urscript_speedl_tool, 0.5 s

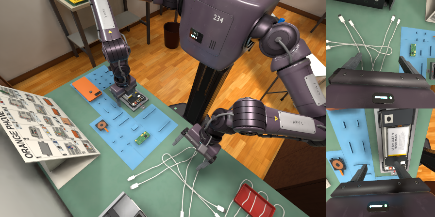R -144 663 490, -1 100 -1, 68 1 74, 80. L 122 594 195, -38 91 -18, -70 -15 70, 110. Base. Camera 719, 5 83 55, 100 -6 0

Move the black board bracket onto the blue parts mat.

speedl(in_tool([0.002, 0.090, 0.042, 0.00, 0.00, 0.00]), a=5) # right
rq_move(70) # right
speedl(in_tool([0.001, 0.000, 0.001, 0.00, 0.00, 0.00]), a=5) # left
rq_move(0) # left
set_base([0.000, 0.000, 0.000])
